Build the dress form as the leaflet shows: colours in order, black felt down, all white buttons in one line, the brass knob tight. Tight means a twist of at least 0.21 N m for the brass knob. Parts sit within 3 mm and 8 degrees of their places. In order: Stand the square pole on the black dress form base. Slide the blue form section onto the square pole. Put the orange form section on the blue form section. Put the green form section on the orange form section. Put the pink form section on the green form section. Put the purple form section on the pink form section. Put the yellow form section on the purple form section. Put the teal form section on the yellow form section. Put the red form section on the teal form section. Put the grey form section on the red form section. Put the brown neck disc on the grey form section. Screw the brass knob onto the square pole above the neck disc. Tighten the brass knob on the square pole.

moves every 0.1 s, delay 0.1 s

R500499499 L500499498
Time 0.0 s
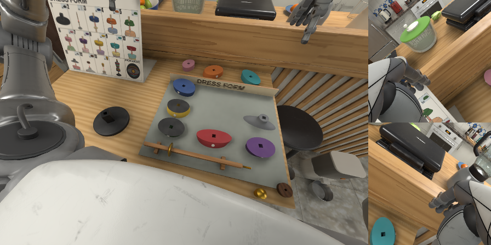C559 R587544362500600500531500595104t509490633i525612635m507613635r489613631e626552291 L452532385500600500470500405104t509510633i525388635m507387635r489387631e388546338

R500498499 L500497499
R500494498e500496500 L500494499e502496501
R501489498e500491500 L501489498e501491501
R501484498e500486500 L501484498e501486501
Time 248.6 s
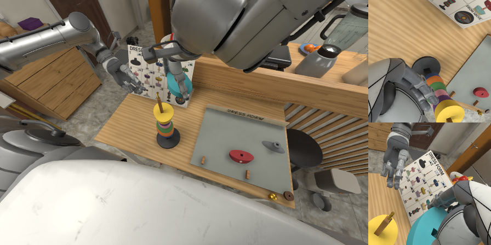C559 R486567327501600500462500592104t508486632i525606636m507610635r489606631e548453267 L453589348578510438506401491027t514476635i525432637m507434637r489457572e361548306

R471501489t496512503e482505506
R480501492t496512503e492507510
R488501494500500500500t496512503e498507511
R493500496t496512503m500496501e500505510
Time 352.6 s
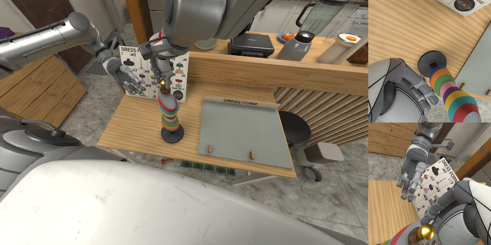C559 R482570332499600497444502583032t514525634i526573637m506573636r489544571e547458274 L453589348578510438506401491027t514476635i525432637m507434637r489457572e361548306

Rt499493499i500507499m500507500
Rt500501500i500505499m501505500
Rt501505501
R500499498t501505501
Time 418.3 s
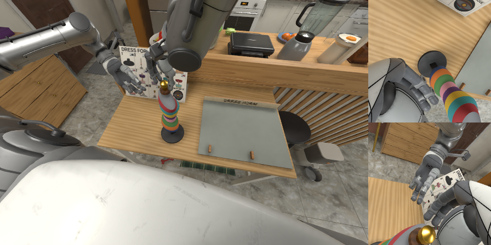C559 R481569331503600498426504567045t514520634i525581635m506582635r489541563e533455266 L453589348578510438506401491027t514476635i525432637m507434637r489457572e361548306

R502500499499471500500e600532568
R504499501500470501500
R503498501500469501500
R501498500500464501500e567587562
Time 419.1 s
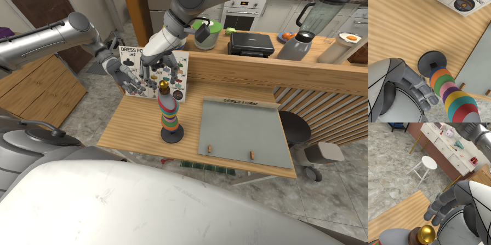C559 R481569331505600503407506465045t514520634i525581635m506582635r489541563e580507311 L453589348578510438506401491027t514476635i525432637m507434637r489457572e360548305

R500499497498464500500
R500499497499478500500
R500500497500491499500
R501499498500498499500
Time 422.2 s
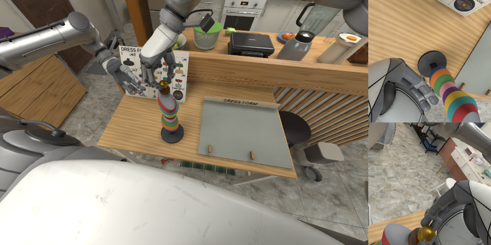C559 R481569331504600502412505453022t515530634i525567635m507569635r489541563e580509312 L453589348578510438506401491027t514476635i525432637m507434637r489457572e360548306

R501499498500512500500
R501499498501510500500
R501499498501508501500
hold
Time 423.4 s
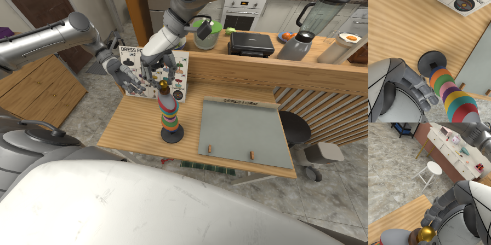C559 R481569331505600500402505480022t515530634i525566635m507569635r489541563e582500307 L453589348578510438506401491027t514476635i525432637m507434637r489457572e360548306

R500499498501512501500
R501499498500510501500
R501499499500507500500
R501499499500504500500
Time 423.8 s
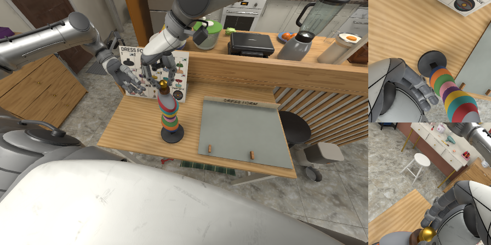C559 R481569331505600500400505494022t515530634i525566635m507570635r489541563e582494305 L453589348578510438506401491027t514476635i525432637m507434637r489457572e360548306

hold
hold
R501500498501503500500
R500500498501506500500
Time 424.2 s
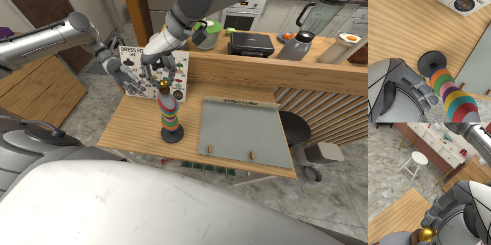C559 R481569331504600500400504497022t515530634i525566635m507570635r489541563e582493304 L453589348578510438506401492027t514476635i525432637m507434637r489457572e360548306

R500499498500509500500e492484493
R500499499500511500500
R500499499500512500500
R500499499501512500500
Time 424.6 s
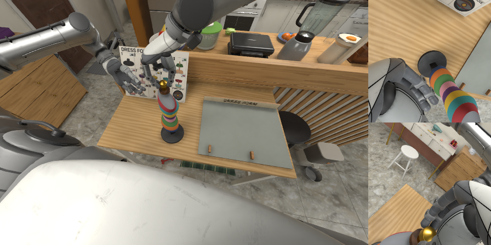C559 R480570331504600499401505512021t515530634i525565635m507570635r489541563e579485299 L453589348578510438506401491027t514476635i525432637m507434637r489457572e360548306

R501499499501510500500
R501499498500507500500
R501499498500504500500
hold
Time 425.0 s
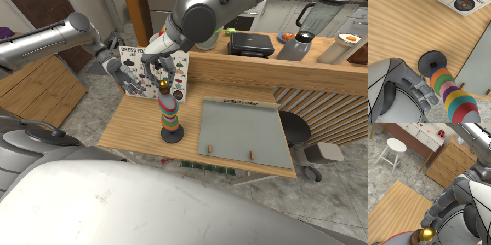C559 R480570331504600499403505523021t515530634i525565635m507570635r489541563e575478295 L453589348578510438506401491027t514476635i525432637m507434637r489457572e360548306

hold
hold
Rt498486500i499509500m500511500
Rt497480498i498509499m500510498
Ri498509499m500510498
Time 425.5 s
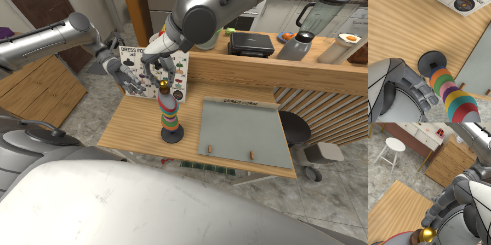C559 R480570331504600499403505523038t514520634i524572635m507577635r489541563e575478295 L453589348578510438506401491027t514476635i525432637m507434637r489457572e360548306

Rt499493499i500512500m500506500
Rt501504501i502509501m499503501
Rt501507501i502505501
Rt501506501m499499501
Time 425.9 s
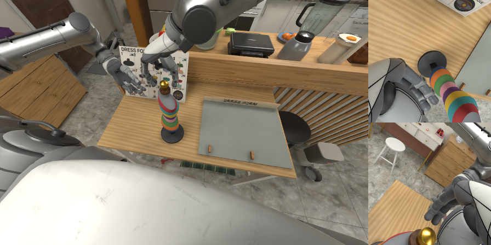C559 R480570331504600499403505523050t513516634i525582635m507582635r489541563e575478295 L453589348578510438506401492027t514476635i525432637m507434637r489457572e360548306

hold
Rt500502500
Rt500501500
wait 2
R501500498500488500500
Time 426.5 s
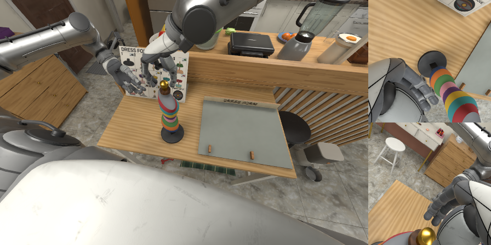C559 R480570331505600499403505523046t513520634i525582635m506581636r489541563e575478295 L453589348578510438506401491027t514476635i525432637m507434637r489457572e360548306

R501500498500474500500e523553532
R503500500500462500500
R503500500500453500500e503571537
R502500499499448500500
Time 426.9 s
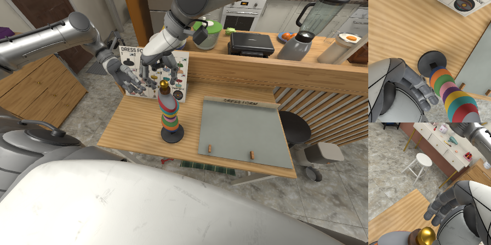C559 R481570331505600502404505472046t514520634i525582635m506581636r489541563e582503309 L453589348578510438506401491027t514476635i525432637m507434637r489457572e360548306

R501499498499448500500e470547525
R501498498499456499500
R501498498500467499500
R502499498500482499500
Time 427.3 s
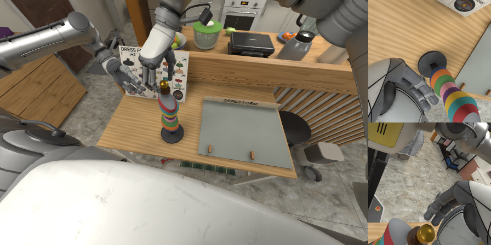C559 R482569332502600504440505420046t514520634i525582635m506581636r489541563e572517316 L453589348578510438506401491027t514476635i525432637m507434637r489457572e361548305

hold
R502499499500499500500
hold
hold
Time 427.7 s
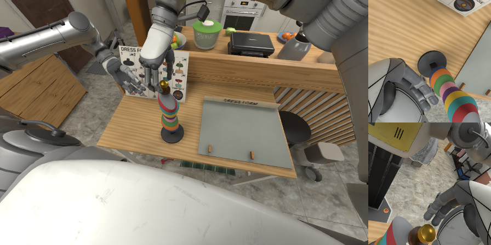C559 R482569332502600504445505417046t514520634i525582635m506581636r489541563e570518317 L453589348578510438506401491027t514476635i525432637m507434637r489457572e360548306

hold
hold
R501499497500500499500t500503500i501497500m501496500r500503508
R501498496t501506500i501494500m501493500
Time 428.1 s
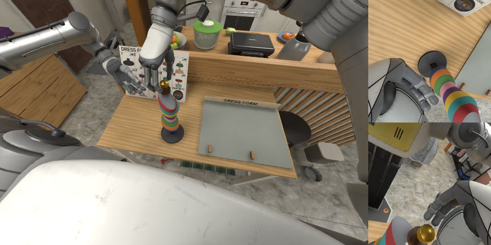C559 R482569332503600504445505417045t514520634i525581635m507581636r489541565e570518317 L453589348578510438506401492027t514476635i525432637m507434637r489457572e360548306

Rt501509500i500491500m500490499
Rt502511500i500490500m500489499
Rt502510500i500489500m500489500r500500501
Rt502510500i500490500m500496500
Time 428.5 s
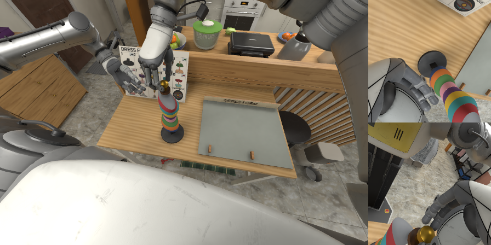C559 R482569331503600504445505417023t515530634i526569635m507569635r489544571e570518317 L453589348578510438506401491027t514476635i525432637m507434637r489457572e360548306

Rt500506498i499499499m500498498
Rt502523491i498493496m499490494r500500497
Rt504536483i497486493m499483491
Rt503528489i498488496m499486494r500500497
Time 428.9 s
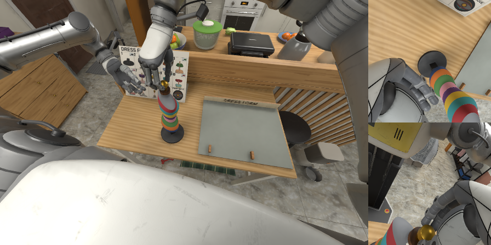C559 R482569331503600504445505417019t516533633i525568634m507569634r489544569e570518317 L453589348578510438506401492027t514476635i525432637m507434637r489457572e360548306

Rt502527490i498486496m499484494r500500497
Rt503531487i498484495m499482493r500500497
Rt504535484i498482493m499480491r500500497
Rt503535485i498483494r500501497
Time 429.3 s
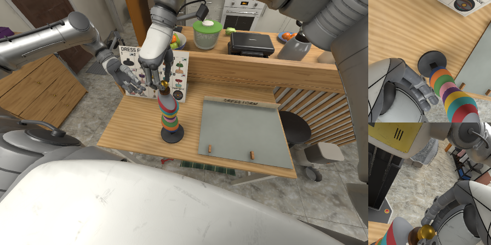C559 R482569331503600504445505417019t516533633i526567635m506568635r489544566e570518317 L453589348578510438506401491027t514476635i525432637m507434637r489457572e360548306

Rt506530488i497486495m499483493r500497498
Ri497486495
hold
hold
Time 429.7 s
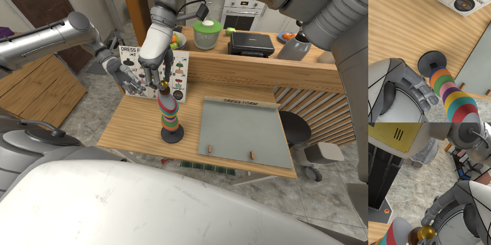C559 R482569331503600504445505417019t516533634i525567635m505568635r489541564e570518317 L453589348578510438506401491027t514476635i525432637m507434637r489457572e360548306

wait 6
R501499498500503500500
R501499498500507500500e503496499
R500499498500511500500
R500499498500513500500
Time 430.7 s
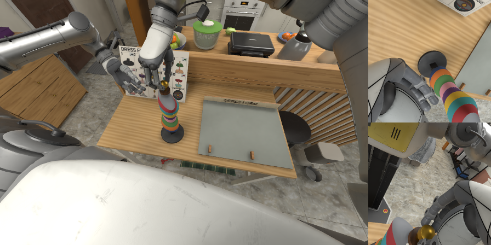C559 R482569331504600503439505421019t516533634i526567635m505568635r489541564e572516316 L453589348578510438506401492027t514476635i525432637m507434637r489457572e360548305

R501498498500514500500
R501498498501515500500
R501499498501515501500e510491495
R501499497500514501500
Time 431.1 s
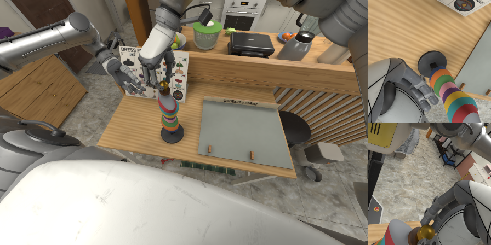C559 R482569331505600503424505435018t516533634i526567635m505567635r489541564e576513314 L453589348578510438506401492027t514476635i525432637m507434637r489457572e360548305

R501499497500512500500
R501499498500509500500
hold
hold
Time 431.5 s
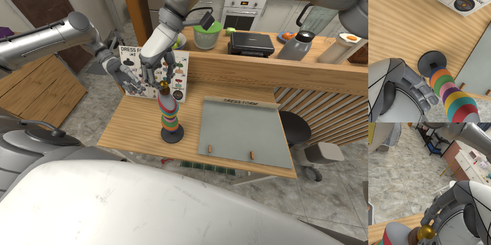C559 R482569331505600502416505447018t516533634i526567635m505567635r489541564e579511313 L453589348578510438506401491027t514476635i525432637m507434637r489457572e360548306

R501499498501505500500
R501499498501508500500
R501499498500511501500
R501499498500513501500
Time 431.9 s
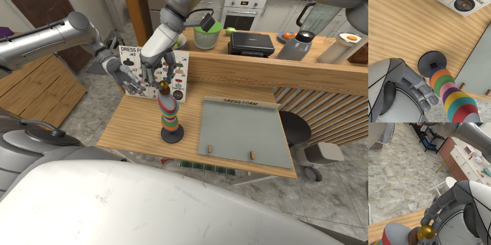C559 R482569331505600502412505453018t516533634i526567635m505567635r489541564e581509312 L453589348578510438506401492027t514476635i525432637m507434637r489457572e360548305

R500499498500514500500e504486494
R500499497500514500500
R500499497500512500500
R501499497501509500500
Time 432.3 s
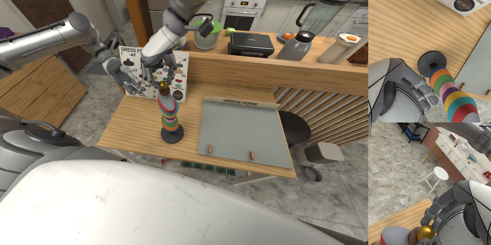C559 R481570331505600500404505471018t516533634i526567635m505567635r489541564e582503309 L453589348578510438506401492027t514476635i525432637m507434637r489457572e360548305

hold
R501499498500502501500
hold
hold
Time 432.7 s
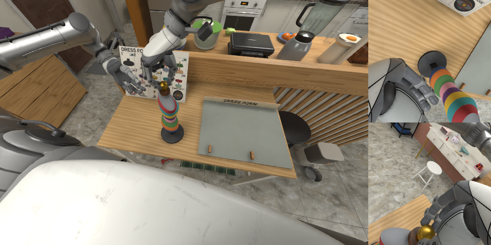C559 R481570331504600500403504476018t516533634i526567635m505567635r489541564e583502308 L453589348578510438506401492027t514476635i525432637m507434637r489457572e360548306

R501499498500504500500
R500499498500507500500
R500499498501510500500
R500499498501513500500e497481491
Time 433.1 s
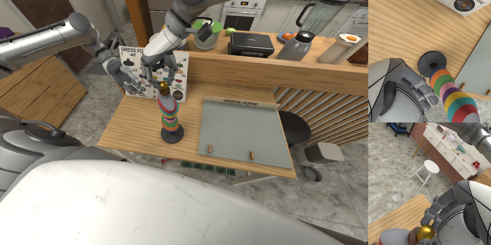C559 R481570331504600500402504482018t516533634i526567635m505567635r489541564e583499307 L453589348578510438506401492027t514476635i525432637m507434637r489457572e360548305

R501499498500514500500
R501498498500514500500
R501498498500512500500
R501499498501509500500
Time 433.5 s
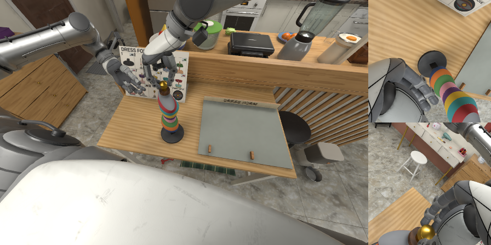C559 R481569331504600499400504501018t516533634i526567635m505567635r489541564e582491302 L453589348578510438506401492027t514476635i525432637m507434637r489457572e360548306

R501499498501506500500
hold
hold
hold
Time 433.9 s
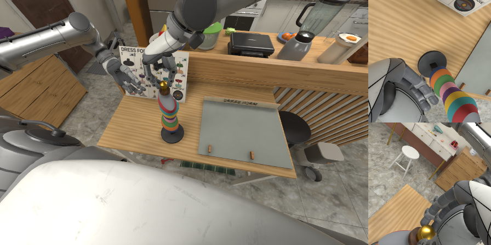C559 R481569331504600499400504507018t516533634i526566634m505568635r489541564e582489301 L453589348578510438506401491027t514476635i525432637m507434637r489457572e360548306

R500499499500504500500e495494497
R500499499500506500500e493488494
R500498498500509500500
R501499498500511500500
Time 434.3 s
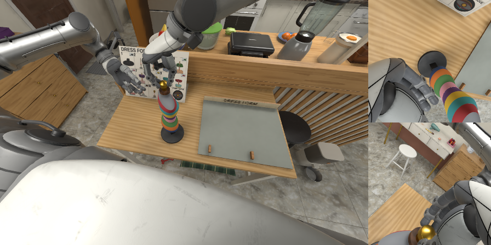C559 R481569331504600499401504512018t516533634i526566634m505568635r489541564e579484299 L453589348578510438506401491027t514476635i525432637m507434637r489457572e360548306

R501499498501512500500
R500499498501513500500
R500499498500513500500
R500499499500512500500
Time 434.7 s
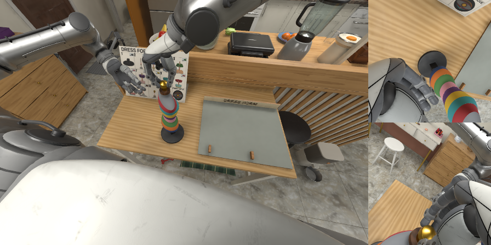C559 R481569331504600498404504529018t516533634i526565634m505569635r489541564e572473292 L453589348578510438506401492027t514476635i525432637m507434637r489457572e360548306

R501499499500510500500
R501499499500508500500
hold
hold
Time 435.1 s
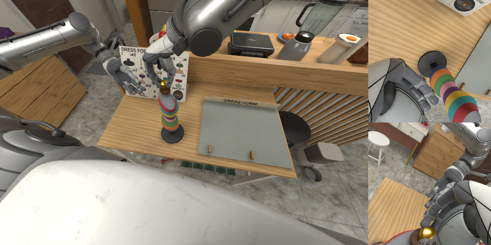C559 R481569331503600498409504540017t516533634i526564634m505569635r489541564e564467286 L453589348578510438506401491027t514476635i525432637m507434637r489457572e361548306

hold
hold
hold
Rt498487500i499508499m500511500
Rt497478499i498509499m499509498
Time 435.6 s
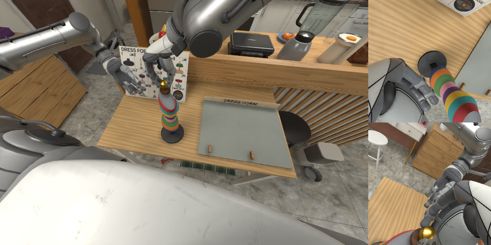C559 R481569331504600498409504540018t516533634i526564634m505569635r489541564e564467286 L453589348578510438506401491027t514476635i525432637m507434637r489457572e360548306

Ri497509499m499509498
Rt498485500i498510500m500512500
Rt500498500i501515501m501508501
Rt501504501i502511502m502504502
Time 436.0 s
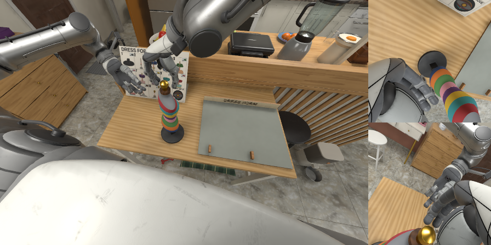C559 R481569331504600497409504541053t512511633i523576633m505583634r489541564e564466285 L453589348578510438506401492027t514476635i525432637m507434637r489457572e360548306

Rt501506501i502506502
hold
Ri500499501
hold
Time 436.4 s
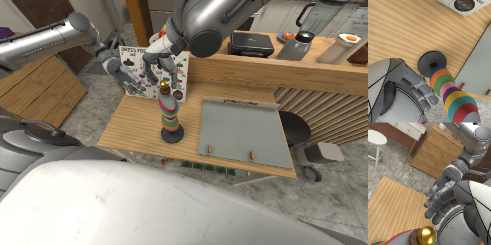C559 R481569331504600497409504541052t513517634i525585635m506584636r489541564e564466285 L453589348578510438506401491027t514476635i525432637m507434637r489457572e360548306

hold
R501486498 L492499497
R503473497e524505501 L482499496
R513465494e533503496 L472498494
R522462490e541504492 L464498492
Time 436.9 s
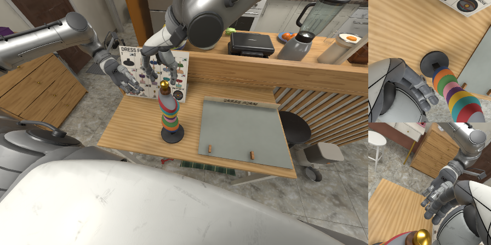C559 R482562331503600498409504541051t513517634i525584635m507584636r489541564e573467284 L448589347578510438506401491027t514476635i525432637m507434637r489457572e358543301

R536471486 L464498492
R546483483 L468498494
R551490482 L470498495
R551494482e546508476 L471499495
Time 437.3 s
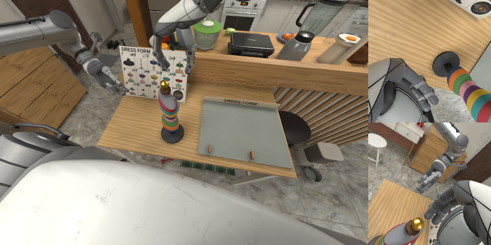C559 R498551325503600498409503541051t513517634i525584635m507584636r489541564e595469276 L432589345578510439506401491027t514476635i525432637m507434637r489457572e357532295

R543496484 L475500494
R534497486 L479500494
R524498490 L485499496
R517498494 L490499497
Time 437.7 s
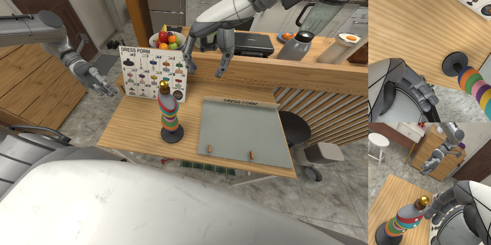C559 R514549320503600498409503541051t513517634i525584635m507584636r489541564e609472267 L422589344578510439506401491027t514476635i525432637m507434637r489457572e357525293

R511499497 L494499498
R507499498 L497499498
hold
hold
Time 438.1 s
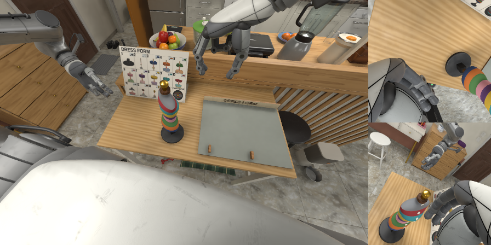C559 R519549319503600498409504541051t513517634i525584635m507584636r489541564e612473265 L419589344578510438506401491027t514476635i525432637m507434637r489457572e357523293

hold
hold
hold
L501499498
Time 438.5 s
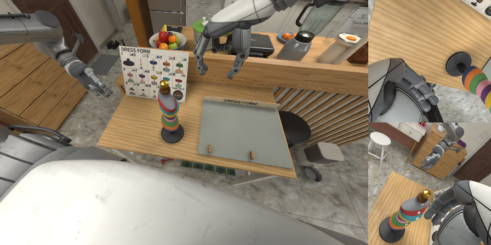C559 R518549319504600498409504541051t513517634i525584635m507584636r489541564e612473265 L419589344578510438506401491027t514476635i525432637m507434637r489457572e357524293

hold
hold
hold
hold
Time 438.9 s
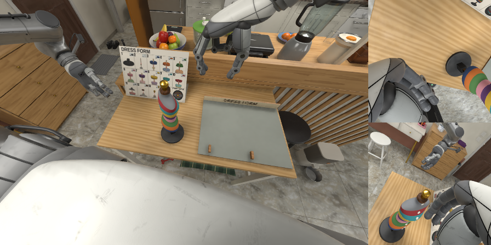C559 R519549319504600497409504541051t513517634i525584635m507584636r489541564e611473265 L419589343578510438506401491027t514476635i525432637m507434637r489457572e357523293

done
